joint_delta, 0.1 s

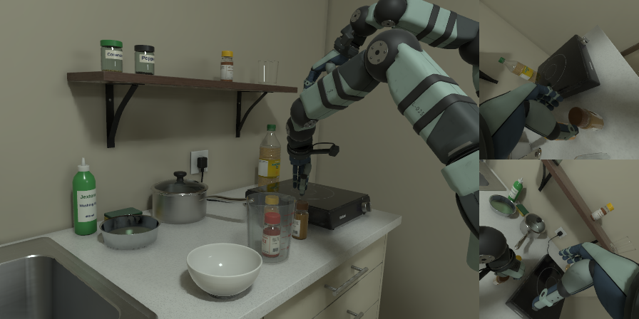R joints 159 -1 48 64 65 -47 -27, 522 -59 1308, 0 0 -100, 100 0 0, 81, tips 13 -10 103, 18 89 104, 3 89 105, -11 90 102. L joints 142 -12 9 87 -31 -22 -24, 543 -30 1051, 0 0 -100, -50 86 0, 50, tips 12 -8 105, 18 -71 106, 3 -70 106, -10 -71 102. Torso joints 729. Camera 31 805 1290, 66 -73 -17, -74 -67 4

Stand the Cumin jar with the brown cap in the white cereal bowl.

R500500500499500500500500 L492497499502502509496504t500503500i500497500m501497500r500497500
